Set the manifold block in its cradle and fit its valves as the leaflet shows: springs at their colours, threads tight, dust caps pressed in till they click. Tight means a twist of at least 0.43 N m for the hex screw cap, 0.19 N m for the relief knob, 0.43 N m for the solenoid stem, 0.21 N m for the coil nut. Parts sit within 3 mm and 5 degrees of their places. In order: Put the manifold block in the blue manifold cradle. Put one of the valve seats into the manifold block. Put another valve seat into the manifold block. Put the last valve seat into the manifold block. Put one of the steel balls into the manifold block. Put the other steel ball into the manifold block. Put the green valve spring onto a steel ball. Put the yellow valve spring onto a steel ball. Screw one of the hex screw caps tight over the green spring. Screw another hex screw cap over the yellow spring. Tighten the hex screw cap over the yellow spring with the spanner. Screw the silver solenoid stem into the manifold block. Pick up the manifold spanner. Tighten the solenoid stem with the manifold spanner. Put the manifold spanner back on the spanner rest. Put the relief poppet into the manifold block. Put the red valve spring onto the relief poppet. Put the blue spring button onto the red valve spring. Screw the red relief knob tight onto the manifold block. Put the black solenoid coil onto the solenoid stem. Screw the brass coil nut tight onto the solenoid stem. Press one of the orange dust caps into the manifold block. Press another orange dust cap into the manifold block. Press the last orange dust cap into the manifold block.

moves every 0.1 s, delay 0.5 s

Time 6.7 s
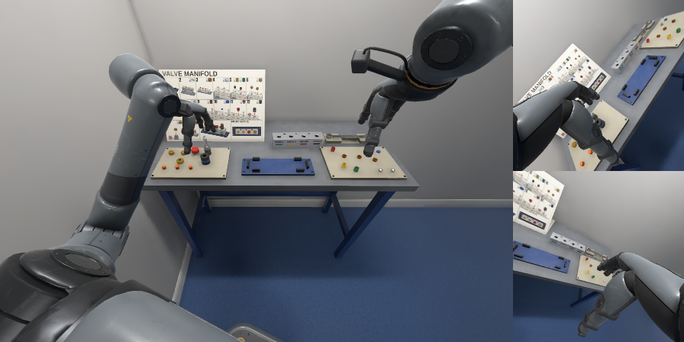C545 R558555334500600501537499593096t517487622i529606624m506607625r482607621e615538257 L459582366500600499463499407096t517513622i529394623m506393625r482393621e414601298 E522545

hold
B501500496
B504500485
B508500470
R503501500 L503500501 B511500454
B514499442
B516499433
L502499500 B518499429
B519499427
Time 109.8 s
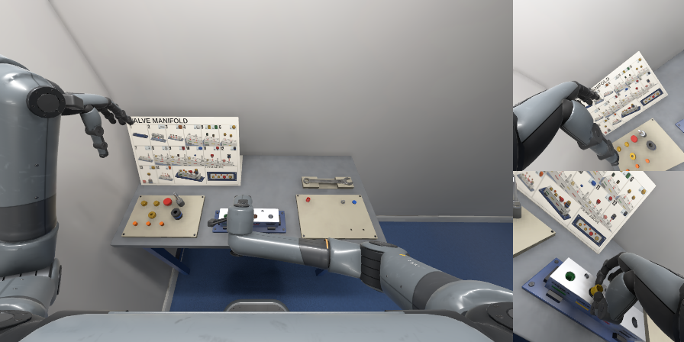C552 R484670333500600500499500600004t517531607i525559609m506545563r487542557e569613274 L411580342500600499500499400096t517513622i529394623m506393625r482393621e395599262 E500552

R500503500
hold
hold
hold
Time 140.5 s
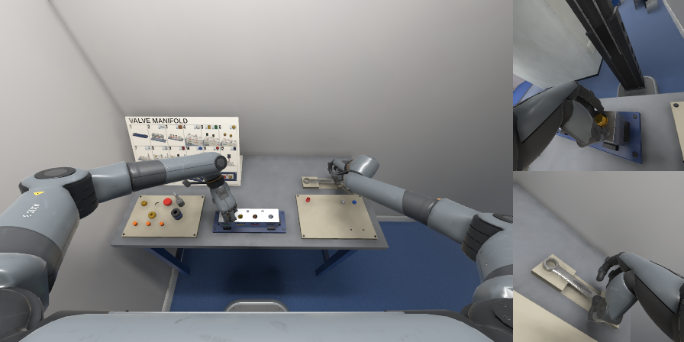C552 R587672379500600500499500600016t518524607i526569609m506544575r487540566e608584276 L469671332499600500433500575030t517477623i526430625m506430624r487460566e409577297 E500552

L503499498501469498500e485514473
L504499498501469498500e486535458
L502500498501466499500e492545451
L501499499501464500500
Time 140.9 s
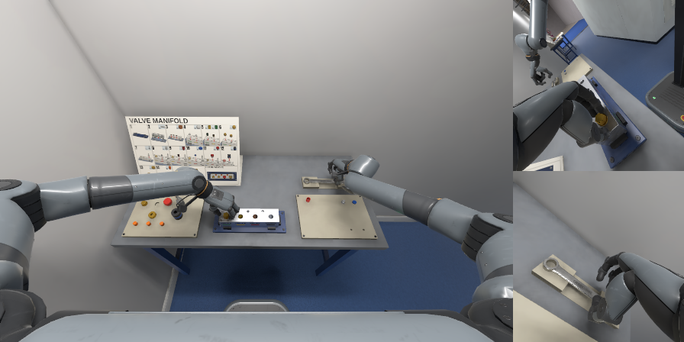C552 R587672380500600500499500600016t518524607i526569609m506544575r487540566e609585277 L469671332498600500400498505030t517477623i526430625m506430624r487460566e394573287 E500552

L501499499501460500500
L502500500501453500500
L501500501502447500500
L500499501502445501500
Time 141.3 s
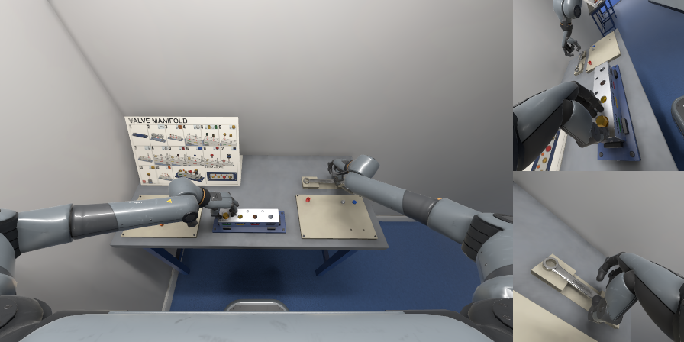C552 R587672379500600500499500600016t518524607i526569609m506544575r487540566e608584276 L470670331500600499409499458030t517477623i526430625m506430624r487460566e387577276 E500552

L500499500501445501500
L501499500501445501500e560536485
L501500501501445501500
L501500501501445501500
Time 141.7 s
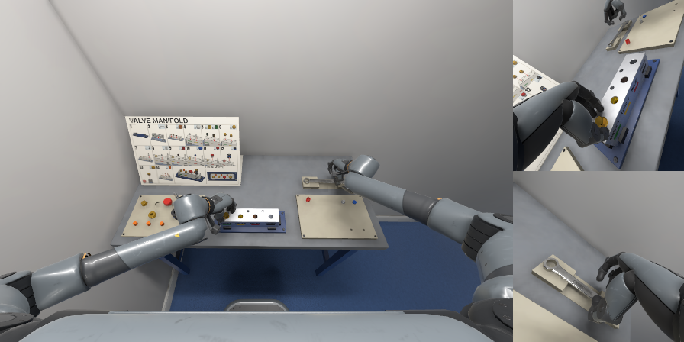C552 R587672379500600500499500600016t518524607i526569609m506544575r487540566e609584277 L471670331501600498444499417030t517477623i526430625m506430624r487460566e392598255 E500552

L502499500500457501500e550512508
L502498500500479502500
hold
hold
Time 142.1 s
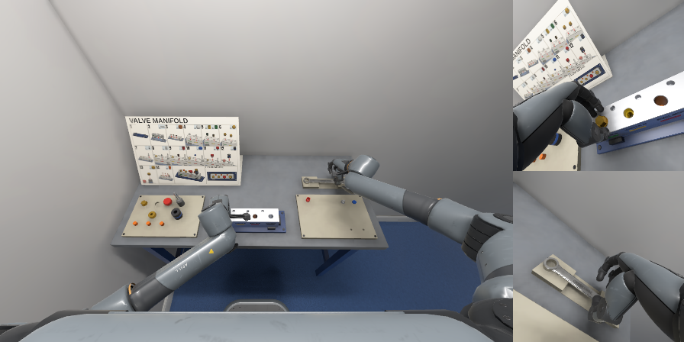C551 R587672380500600500499500600016t518524607i526569609m506544575r487540566e608584277 L471670331501600499522499402030t517477623i526430625m506430624r487460566e414617242 E500552

L499499500500500500500
L500500500t500495500i499506500m500505500
L501502500t500490500i499511500m500511500
L501503500t500498500i500501500m500501500
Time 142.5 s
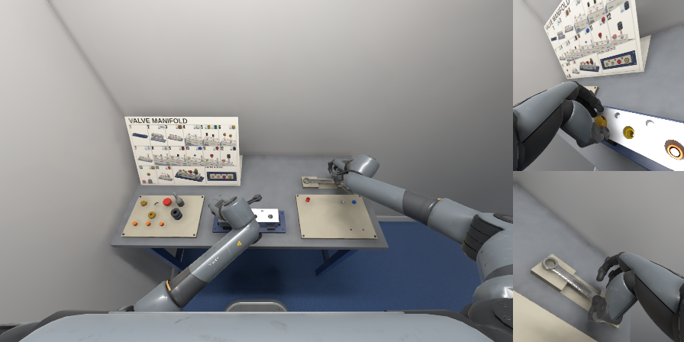C552 R587672379500600500499500600016t518524607i526569609m506544575r487540566e608584276 L471670331500600500573500431030t517477623i526430625m506430624r487460566e432623243 E500552

Lt501494499i500503499m500502499r500499499
Lt501490497i500504498m500504498r500500497
Lt501488497i499507498m500507498r500500497
Lt501489497r500500497
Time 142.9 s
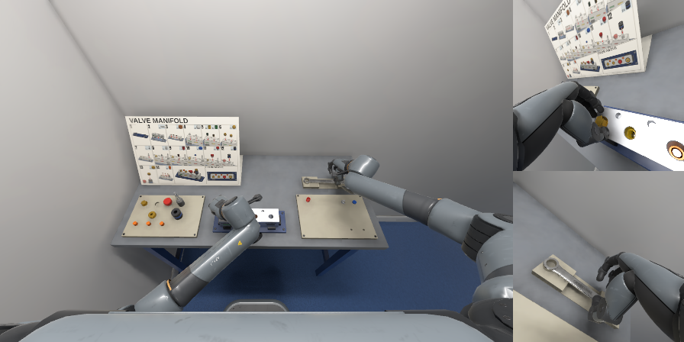C552 R587672379500600500499500600016t518524607i526569609m506544575r487540566e609584276 L471670332500600500573500431025t517474623i525433625m506433624r487460566e433623243 E500552

Lr500500497
L500499500500512500500r500500497
L500499500500534500500t501489497r500500497
L499499500500549500500r500500497e443484495
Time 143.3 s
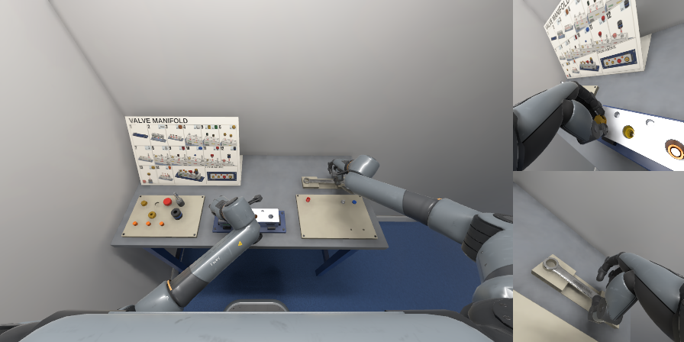C552 R587672379500600500499500600016t518524607i526569609m506544575r487540566e608584277 L471671331500600500573500431014t517469623i525438624m506437624r487460564e433623243 E500552

L499499500500554500500
L499500500500555500500m500505498r500499498e440469510
L499500501500555499500
L500500501500555499500
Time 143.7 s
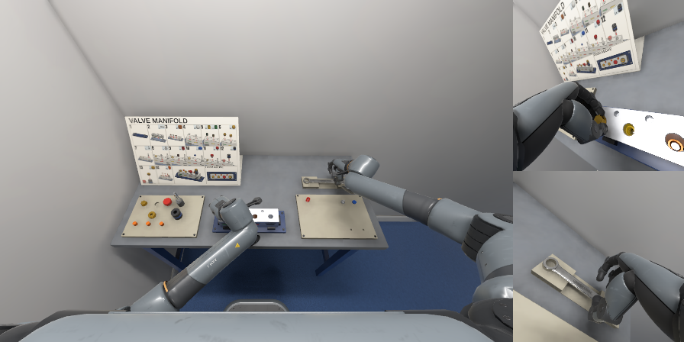C552 R587672379500600500499500600016t518524607i526569609m506544575r487540566e608584276 L471671331499600500563500422014t517468623i525439624m506437624r487460560e431623243 E500552

L500500501500555500500r500498499e456446545
L500500501500550500500
L499500501499542499500
L499500501499537499500
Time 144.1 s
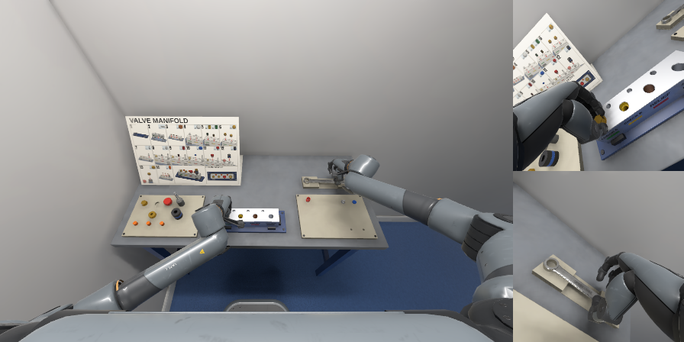C551 R587672380500600500499500600016t518524607i526569609m506544575r487540566e609584277 L471671331499600500488500401013t517468623i525439624m506438624r487459558e407614244 E500552

L499500501500534500500
L499500502500532501500
L499500502500532501500
L499501502499534500500
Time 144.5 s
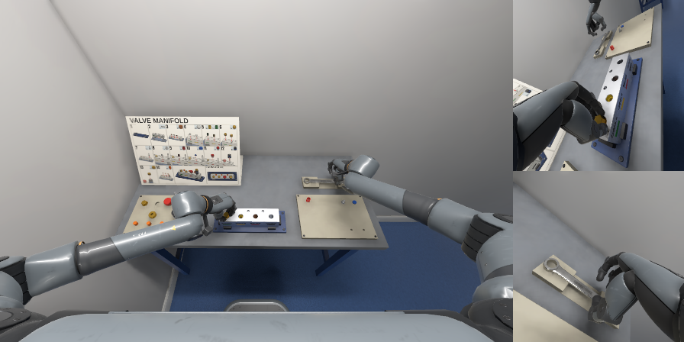C552 R587672380500600500499500600016t518524607i526569609m506544575r487540566e609584277 L471671331500600500422500437013t517469623i525439624m506438624r486457556e389593261 E500552

L499501502499540500500
L499500501499548500500
L499500501499552500500
L500501501500554500500
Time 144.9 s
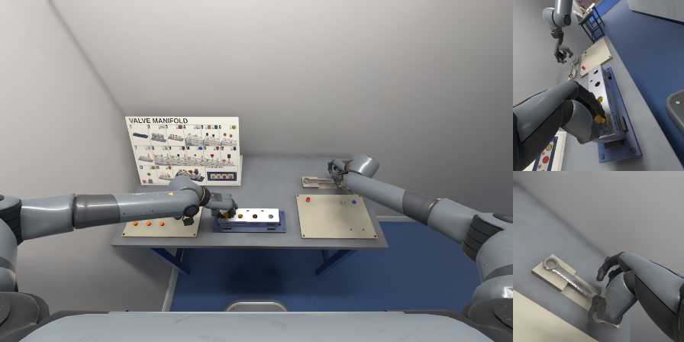C551 R587672380500600500499500600016t518524607i526569609m506544575r487540566e608584277 L470671331499600501402499482013t518468623i525438624m506438624r486457556e389574281 E500552

L500501501500555501500e541506527
L500500501500555501500t500490497i499507498
L500500501500555501500
L500500500500555501500e536497517
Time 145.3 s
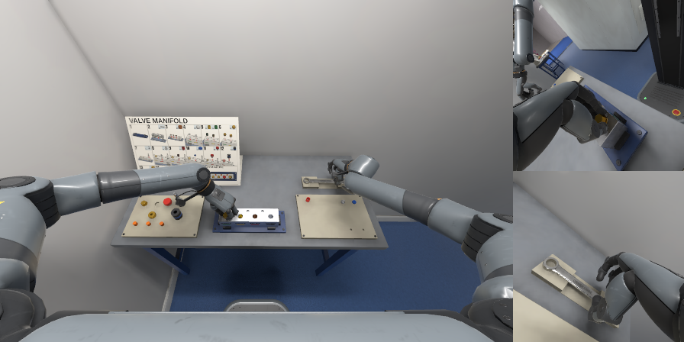C552 R587672380500600500499500600016t518524607i526569609m506544575r487540566e608584277 L470671332500600500410500543013t518467623i525437624m506438624r486457556e397574290 E500552

L500500500500554501500
L500500500500554501500
L501500500501555501500e520493509
L501500500501552501500
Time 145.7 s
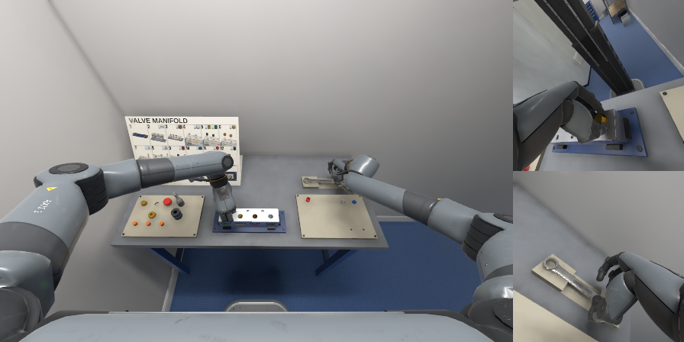C552 R587672379500600500499500600016t518524607i526569609m506544575r487540566e608584276 L469671332501600500469500595013t517467623i525437624m506438624r486457556e413577300 E500552

L500500500500534501500
hold
Lt500492498i500505499
Lt500494499i500504500m500503499
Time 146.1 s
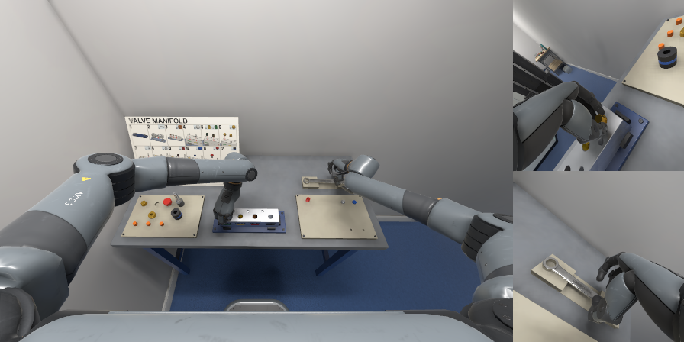C552 R587672379500600500499500600016t518524607i526569609m506544575r487540566e608584276 L470671332501600500539500592013t517467623i525438624m506438624r486457556e426577306 E500552

Li500504499
L500499500t501496499i500502499m500502499
L500498500t500499500i500500499m500500499
L500497500t500501500i500499500m500499500
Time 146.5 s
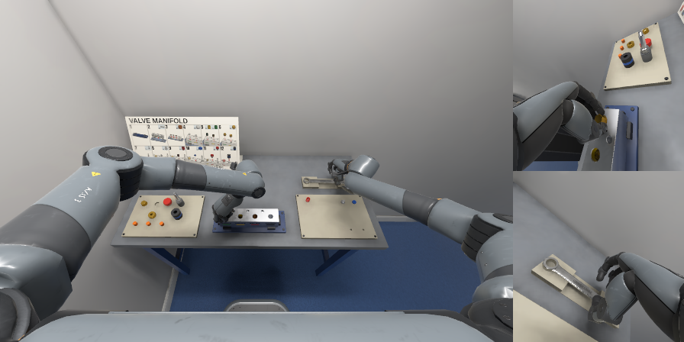C552 R587672379500600500499500600016t518524607i526569609m506544575r487540566e608584277 L470671332500600500579500561013t517467623i525438624m506438624r486457556e430574308 E500552

Li500499500m500498500
L500498499t500502499i500498500m500498500
Lt500502500i500497500m500497500
L500500500500490500500t501506500i500495500m500495500r500501503
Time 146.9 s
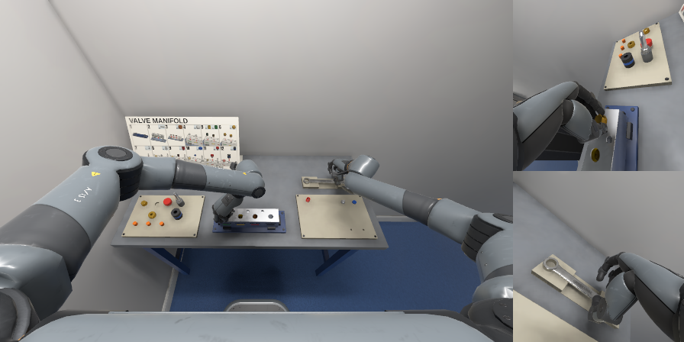C552 R587672379500600500499500600016t518524607i526569609m506544575r487540566e608584276 L470671332500600500579500562014t516468623i525437624m506438624r486457556e430574308 E500552

L499500500500469500500t501506500i500495500m500495500r500501505
L498500500500453500500t500505500r500501505e489506495
L498500500500447499500r500501505
L498500500500446499500r500501505
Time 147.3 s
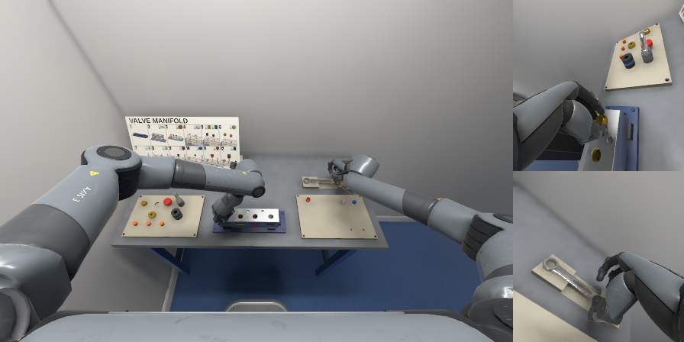C552 R587672379500600500499500600016t518524607i526569609m506544575r487540566e608584276 L470670332500600500578500562017t516470623i525436624m506436624r486457556e429574308 E500552

L498500500500445499500r500501504e471503488
L499500499500446499500
L499500499500446499500
L499500499499446499500r500500501e461497477
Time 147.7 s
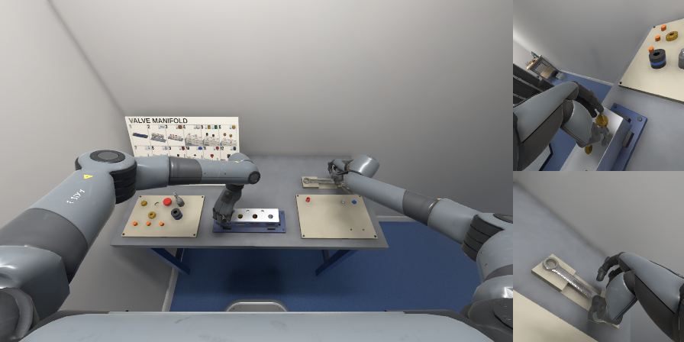C552 R587672379500600500499500600016t518524607i526569609m506544575r487540566e608584276 L470670332499600500539500592029t517476623i526430624m506430624r487458561e427575307 E500552

L500499499500445499500
L500499499500445499500
L500500498500446499500e466488474
L501500499501450499500
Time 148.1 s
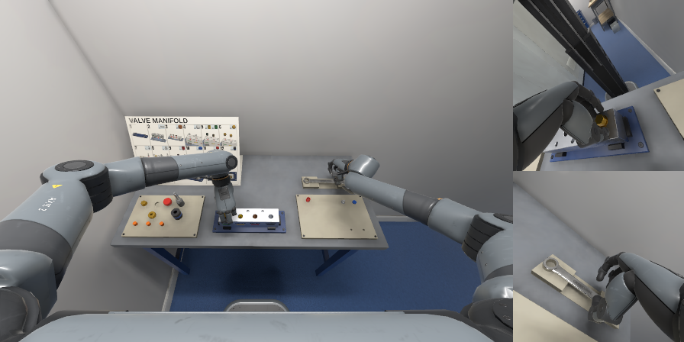C552 R587672379500600500499500600016t518524607i526569609m506544575r487540566e609584276 L470670332500600501470499595030t516477623i526430624m506430624r487460566e415577301 E500552

L502500499501459499500
L502500498500466499500e484501480
L503499498500469499500e485521468
L503499497501468499500e488539455
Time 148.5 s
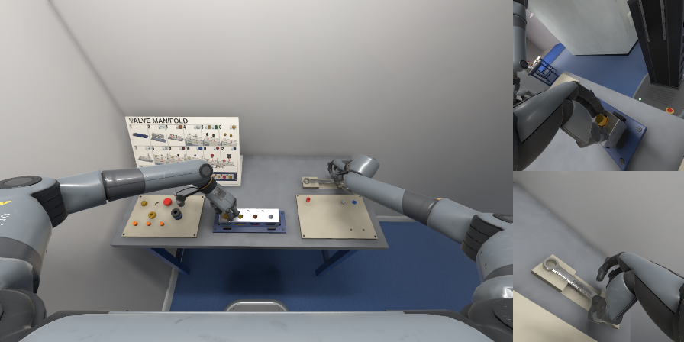C552 R587672379500600500499500600016t518524607i526569609m506544575r487540566e608584276 L469671332499600499406499534030t516477623i526430624m506430624r487460567e399575291 E500552

L502499498502466499500
L501499499502463499500
L502499500501457500500
L502500500501450500500
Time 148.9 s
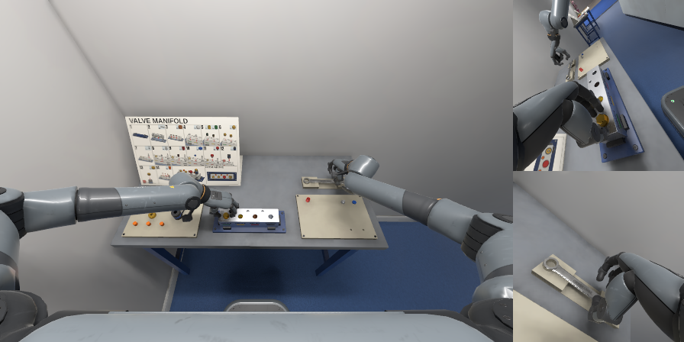C552 R587672379500600500499500600016t518524607i526569609m506544575r487540566e608584276 L470671332499600499403499476030t516477623i526430624m506430624r487460567e390572283 E500552

L501500501502445500500
L500500500502444501500
L501499500501445501500e557540477
L501499501501445501500
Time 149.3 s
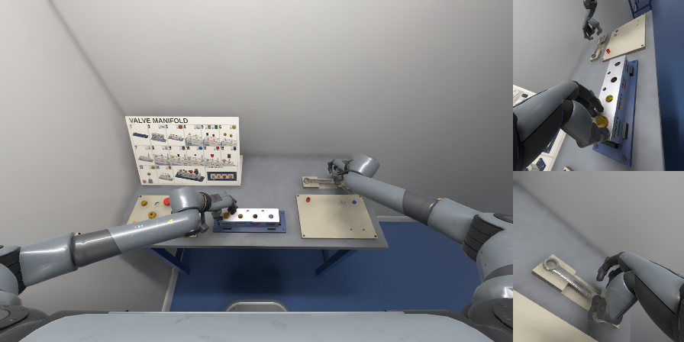C552 R587672380500600500499500600016t518524607i526569609m506544575r487540566e609584277 L471670331500600499423499436030t516477623i526430624m506430624r487460567e388589264 E500552

L501499501501445501500
L501500500500448501500e560517506
L502499500500466501500
hold
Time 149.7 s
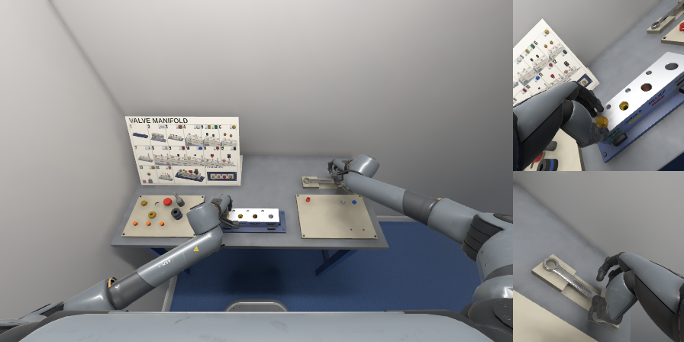C552 R587672380500600500499500600016t518524607i526569609m506544575r487540566e608584277 L471670331501600499500499400030t516477623i526430624m506430624r487460567e404612244 E500552

L500499499500498501500
hold
L500500500t500499500m500501500
L500502501t500493500i499506500m500507500
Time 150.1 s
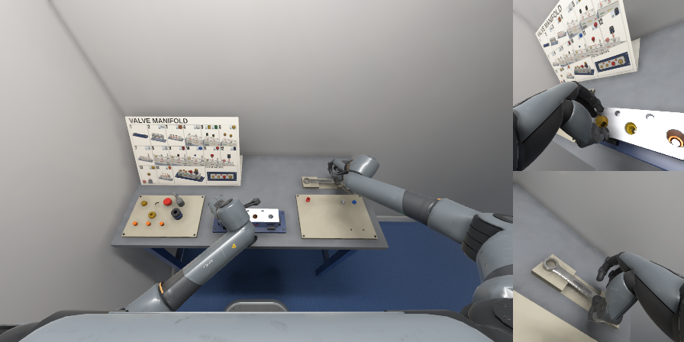C552 R587672379500600500499500600016t518524607i526569609m506544575r487540566e608584276 L471670331501600500569499428030t516477623i526430624m506430624r487460567e429623242 E500552

L501503501t500489500i499510500m500511500
L500502500t500493500i499508500m500506500
Lt501497500i500501500m500501500r500500499
Lt501495498i500500499m500502498r500500497
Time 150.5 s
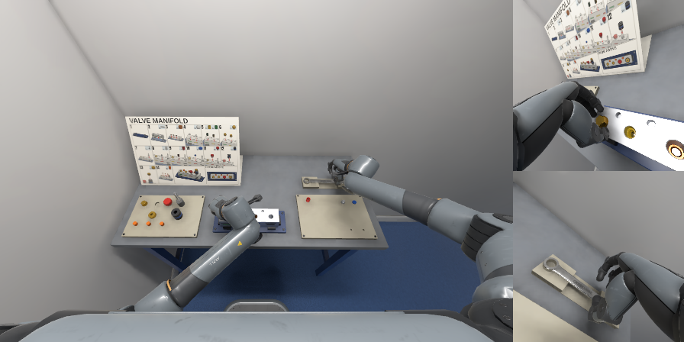C552 R587672379500600500499500600016t518524607i526569609m506544575r487540566e609584277 L471670331500600500573500431030t516477623i526430624m506430624r487460567e433623243 E500552

Lt501490497i500502499m500505498
Lr500500497
L500500500500502500500t500490497i500504499m500506498r500500497
L500500500500520500500r500500497
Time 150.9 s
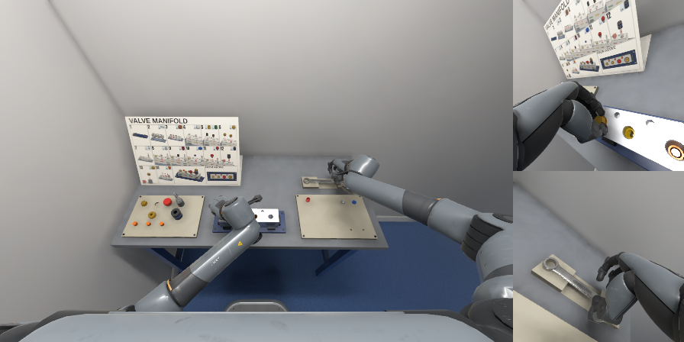C552 R587672379500600500499500600016t518524607i526569609m506544575r487540566e608584276 L471671332500600500572500431014t516469623i525438624m506437625r487460567e433623243 E500552

L500500500500541500500m500507497r500500497
L499500499500552500500r500500497e439481497
L499500500500555500500i500501500
L499500500500555500500r500499498
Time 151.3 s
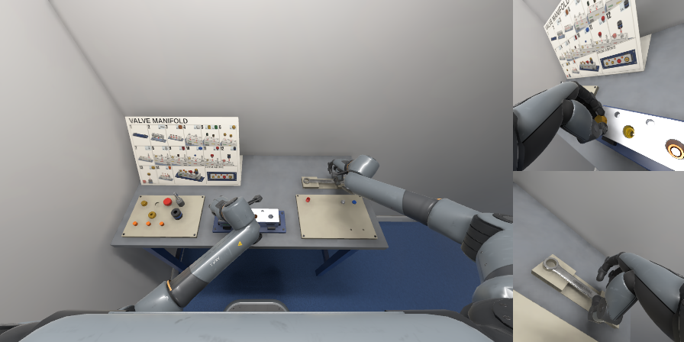C552 R587672379500600500499500600016t518524607i526569609m506544575r487540566e608584277 L471671331500600500572500431013t517467623i525438624m506437624r487459564e433623243 E500552

L499500500500555499500e445458524
L500500501499555499500
L500500501499554500500r500499499
L499500501500547500500
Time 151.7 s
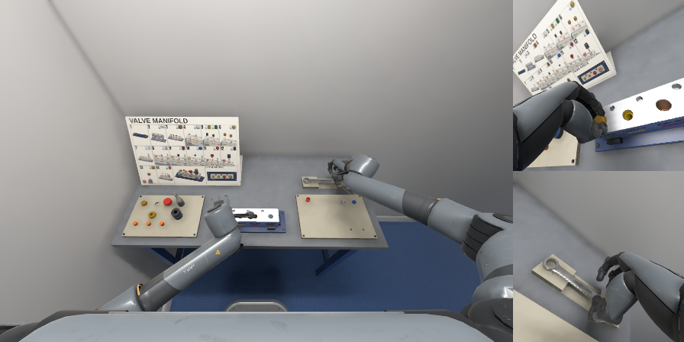C551 R587672380500600500499500600016t518524607i526569609m506544575r487540566e608584277 L471671331499600500531500405012t517467623i525440623m506437624r487459560e417619242 E500552

L499500502500539499500
L499500502499535499500
L499500502499534500500
L498500503500532500500
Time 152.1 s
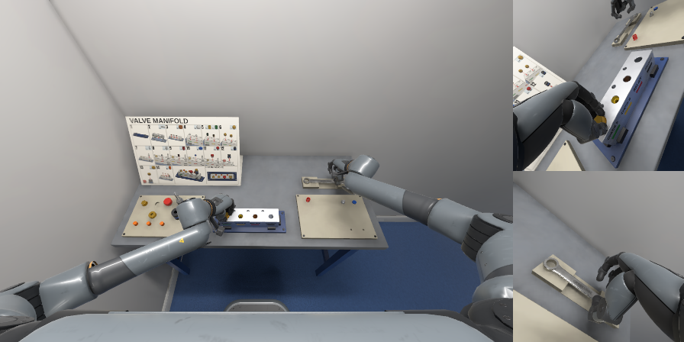C551 R587672380500600500499500600016t518524607i526569609m506544575r487540566e609584277 L471672331499600500451500413012t517467623i525440623m506437624r487458558e394602252 E500552

L498500503500531500500
L499500503500534500500
L499500502500542500500
L500500502500549500500
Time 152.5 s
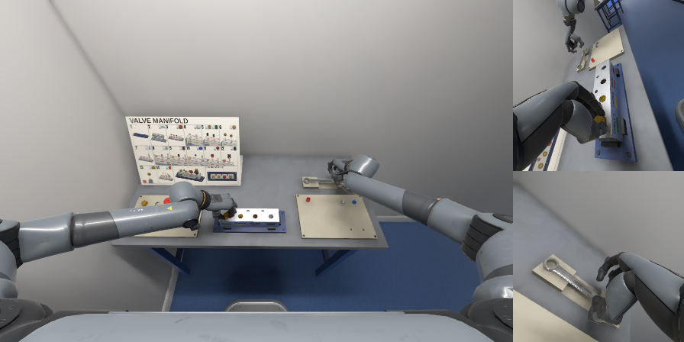C551 R587672380500600500499500600016t518524607i526569609m506544575r487540566e609584277 L470672331500600500407500464011t517467623i525440623m506438624r486458557e387581273 E500552

L500500503499553500500t498492498i500503499m500507498r500499499
L501500502499555501500e540507529
L501500502500555501500
L501500501500555501500
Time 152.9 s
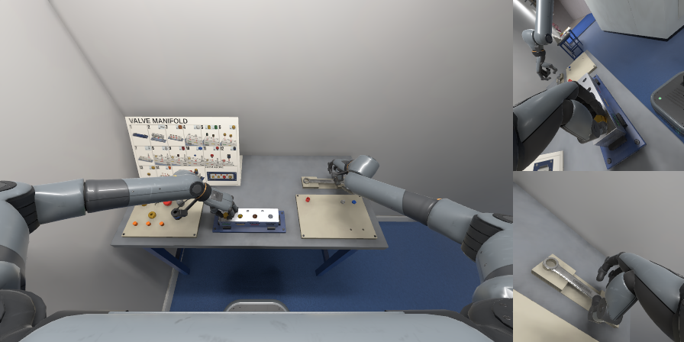C551 R587672380500600500499500600016t518524607i526569609m506544575r487540566e608584277 L469672331500600500401500513011t518466622i525439624m506437624r487458557e392572286 E500552

L502500501500555501500e540500520
L502500501500555501500
L502500500500554501500
L502500499500554501500e525494510
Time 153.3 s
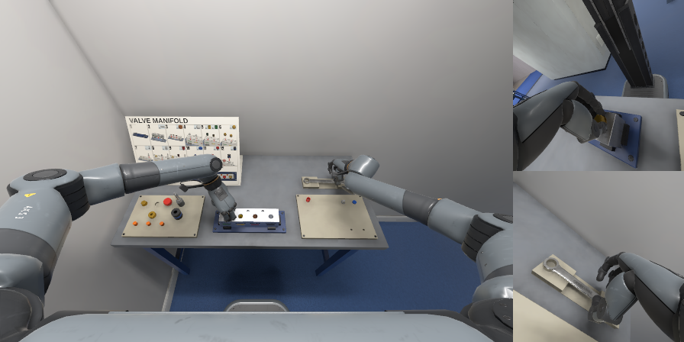C552 R587672379500600500499500600016t518524607i526569609m506544575r487540566e609584276 L469671332500600500439500579011t517466623i525439624m506437625r486457556e406576296 E500552

L503500499500555501500
L503500499500549501500
L502500498500528500500
L501500498500510500500
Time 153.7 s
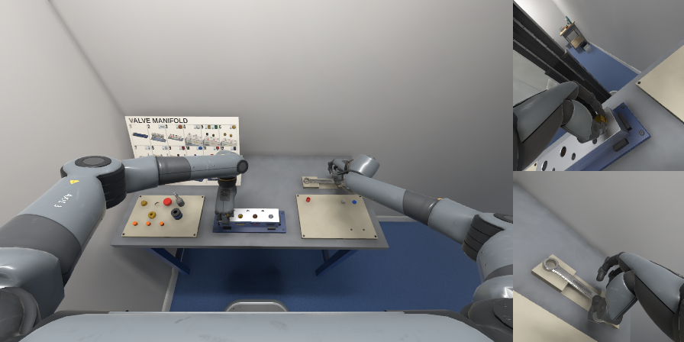C552 R587672379500600500499500600016t518524607i526569609m506544575r487540566e609584276 L469671332500600500505500600011t517467623i525440623m506437625r486457556e422577304 E500552

hold
hold
L501499498t498494498i500501499m500504498
L501498498t500499500i500501500m500501500
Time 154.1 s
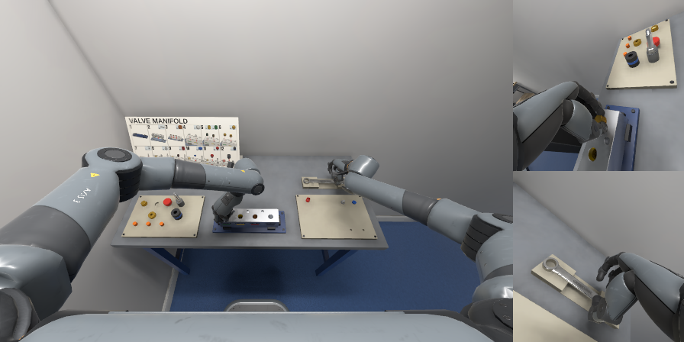C552 R587672379500600500499500600016t518524607i526569609m506544575r487540566e608584276 L470671332500600500577500564011t517467623i525440623m506437625r486457556e429575307 E500552

Lt500501500i500499500m500499500
Lt500502500i500499500m500498500
Lt500502500i500498500m500498500
L500497499t500502500i500497500m500497500
L500489500500499500500t500507500i501492501m500494500r500501502
L499482500500496500500t499508500r500502506
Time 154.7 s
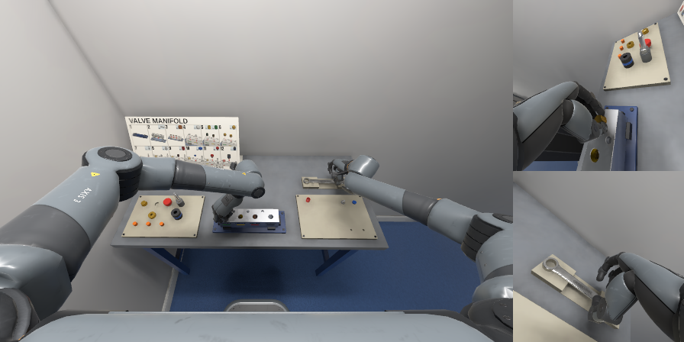C552 R587672379500600500499500600016t518524607i526569609m506544575r487540566e608584276 L470671332500600500579500561012t517467623i525439623m506437625r486457556e429574307 E500552

L493482500500481500500t499505501r500503506e487490500
L487486500500465500500t500502500r500502506e481493497
L483492500500455500500r500501505e475498492
L482496499499451499500e470500488
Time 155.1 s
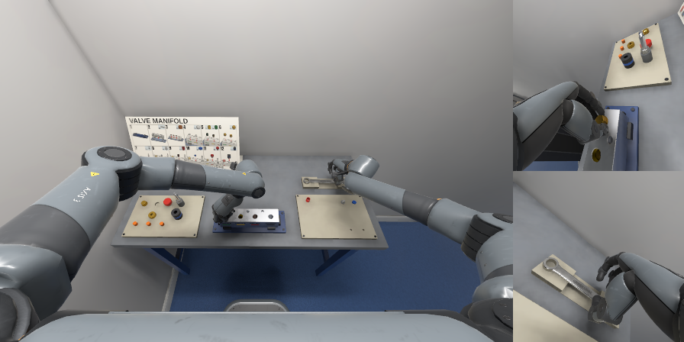C552 R587672379500600500499500600016t518524607i526569609m506544575r487540566e608584277 L470671332500600500579500561018t518470623i525437624m506435625r486457556e429574308 E500552

L482497499499449499500e467499485
L481497500500449500500e464498482
L481497499500449500500e462496478
L482497499500449499500e461493475
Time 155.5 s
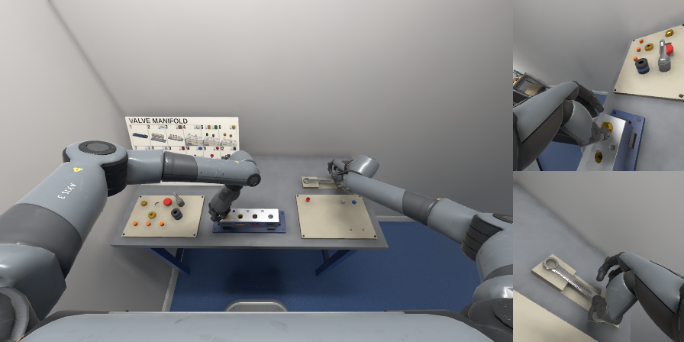C552 R587672379500600500499500600016t518524607i526569609m506544575r487540566e608585277 L468664332500600500566500576030t517477624i526430624m506430625r487460562e423570307 E500552

L482496499500449499500i500499500
L482497499500449499500
L482497499500449499500
L482497499500449499500e468481465
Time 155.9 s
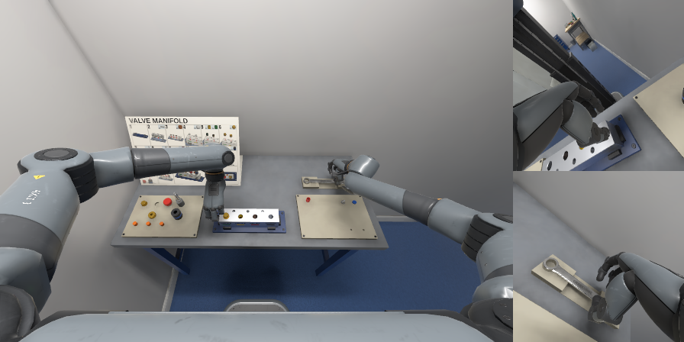C552 R587672379500600500499500600016t518524607i526569609m506544575r487540566e609584276 L460662332499600500489500599030t517477623i526430624m506430625r487460566e410569301 E500552

L481497499500449499500e472478465
L482497498500451499500e478477469
L486498498500460499500
L490499499501470500500
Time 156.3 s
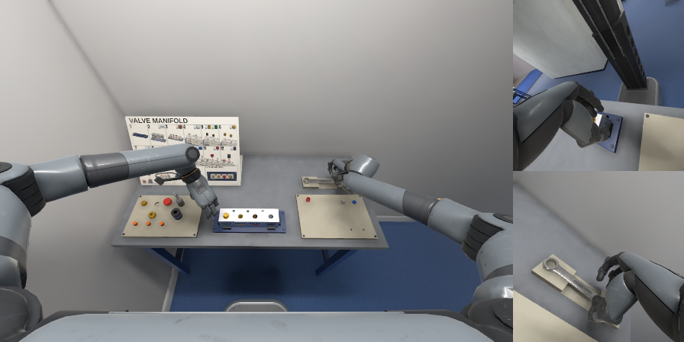C552 R587672379500600500499500600016t518524607i526569609m506544575r487540566e608584276 L453660331499600500430499571031t517477623i526429624m506430625r487460566e393566289 E500552

L491500500501475500500
L492499501501476500500
L492498499500477499500
Re500500499 L494498498500479499500e491511475
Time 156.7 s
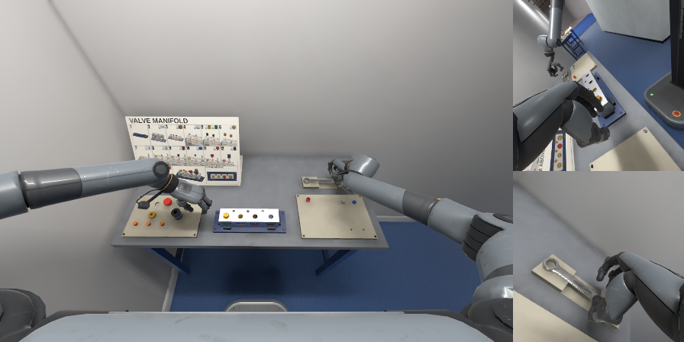C552 R587672379500600500499500600016t518524607i526569609m506544575r487540566e609584277 L445659331499600499400499495031t517477623i526429625m506430625r487460566e381557275 E500552

L494499498501479500500
L492499499501479500500
L491499500501477500500
L490499500500471500500
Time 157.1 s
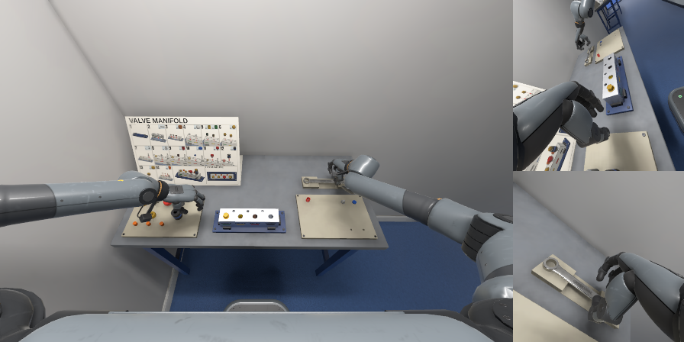C552 R587672379500600500499500600016t518524607i526569609m506544575r487540566e608584276 L440659331499600500409499459031t517477623i526429625m506430625r487460566e378551269 E500552

L487499500500463500500
L480498502501458500500
L470497506501454500500
L460498512501459500500
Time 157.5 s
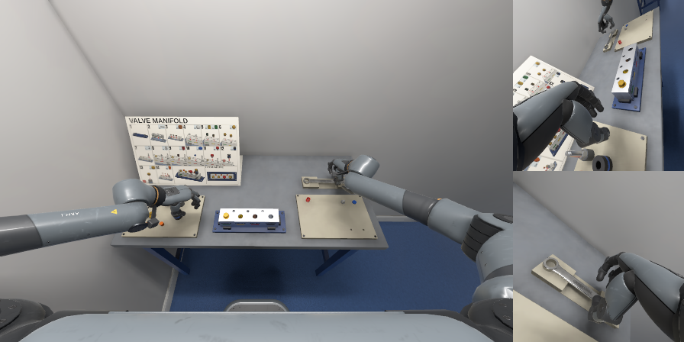C552 R587672380500600500499500600016t518524607i526569609m506544575r487540566e609584277 L438658331500600500429500430031t517477623i526429625m506430625r487460566e375558258 E500552

L453500517500470500500
L450501521500480500500
L450500523500485501500e499495506
L450499523500487501500e499494509
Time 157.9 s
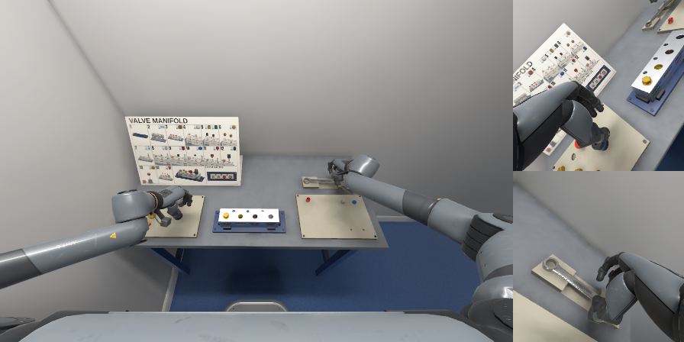C552 R587672379500600500499500600016t518524607i526569609m506544575r487540566e608584276 L431657331500600499473499404031t517477623i526429625m506430625r487460566e374568245 E500552

L450499522500488500500
L450500522500488500500
L450500522500488501500
L455506520500489501500
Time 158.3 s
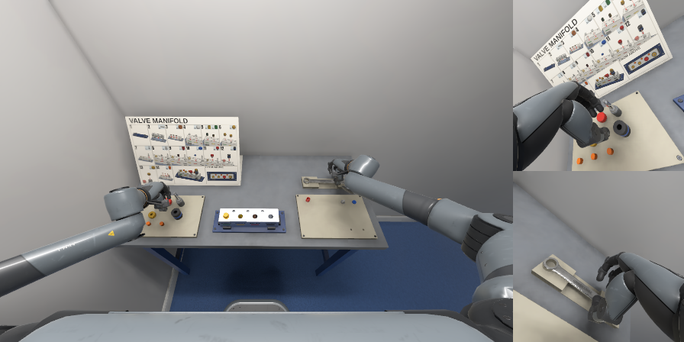C552 R587672380500600500499500600016t518524607i526569609m506544575r487540566e608584277 L415656336501600500517500401031t517477623i526429625m506430625r487460566e375572242 E500552

L464517516501491500500
L477524510501494501500
L491525504
L499519500
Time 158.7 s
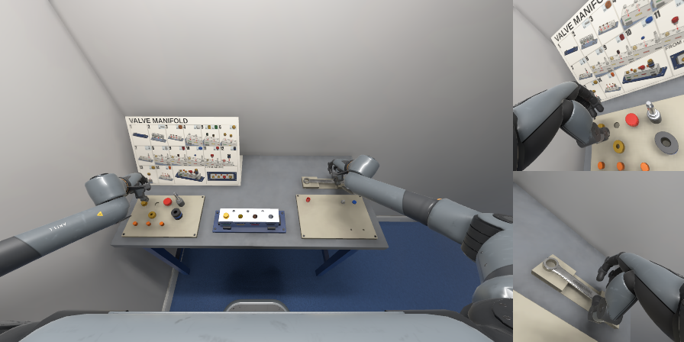C552 R587672379500600500499500600016t518524607i526569609m506544575r487540566e608584276 L393656346501600500536499407031t517477623i526429625m506430625r487460566e375571246 E500552

L501509499500500500500
L501502499
hold
hold
